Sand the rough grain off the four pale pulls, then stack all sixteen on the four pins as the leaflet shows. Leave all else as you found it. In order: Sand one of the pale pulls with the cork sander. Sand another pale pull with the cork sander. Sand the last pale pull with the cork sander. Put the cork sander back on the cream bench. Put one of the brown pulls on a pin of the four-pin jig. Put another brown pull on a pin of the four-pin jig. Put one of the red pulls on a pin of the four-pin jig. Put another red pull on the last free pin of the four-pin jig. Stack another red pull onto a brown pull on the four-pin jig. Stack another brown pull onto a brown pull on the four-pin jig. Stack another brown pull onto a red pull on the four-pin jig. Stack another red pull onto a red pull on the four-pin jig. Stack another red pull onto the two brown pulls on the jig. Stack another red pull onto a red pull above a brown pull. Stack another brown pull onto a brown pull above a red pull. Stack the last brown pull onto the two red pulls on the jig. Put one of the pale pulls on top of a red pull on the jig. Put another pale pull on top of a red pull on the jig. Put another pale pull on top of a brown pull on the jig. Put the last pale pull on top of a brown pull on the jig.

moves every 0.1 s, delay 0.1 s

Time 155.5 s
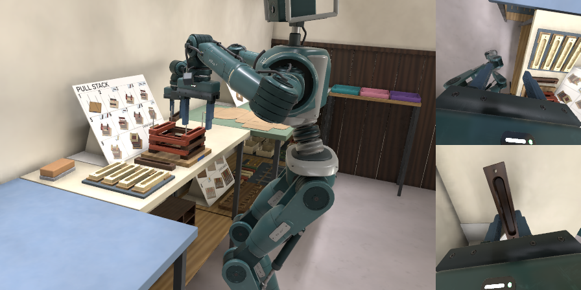C518 R455605665500600500599500484029e518536702 L484572507499600500412499548066e528539450

R509479472500480500500
R509479470500480500500
R508479468500480499500
R508479467500480499500
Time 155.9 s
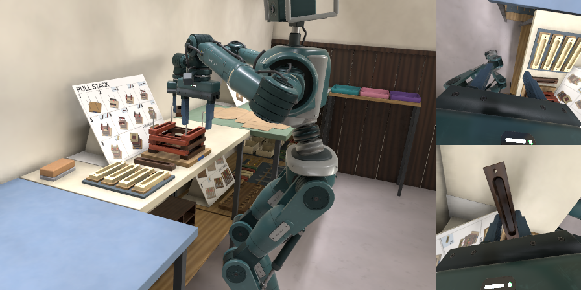C518 R459597653500600500599500514029e516532701 L484572507499600500412499548066e528539450

R507479466500480500500
R507479466500480500500
R507478464500480500500e485486484
R507480465500481500500e485487483
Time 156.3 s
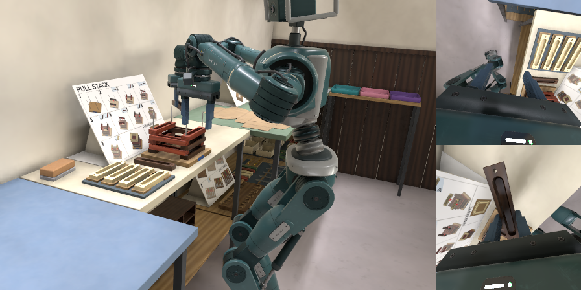C518 R462588639500600500591500542029e511528696 L484572507499600500412499548066e528539450

R506480465500480500500e485488482
R506483466500480500500e485489480
R505484466500480500500e485490479
R505486467500480500500
